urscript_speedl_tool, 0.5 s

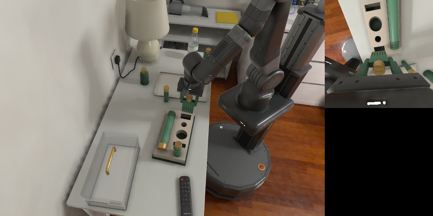R 127 787 688, 0 100 1, -95 0 31, 55. Base. Camera 945, 0 77 64, 100 -1 0

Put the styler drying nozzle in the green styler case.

speedl(in_tool([0.188, -0.009, -0.002, 0.00, 0.00, -0.08]), a=5)
rq_move(151)
set_base([0.000, 0.000, 0.000])
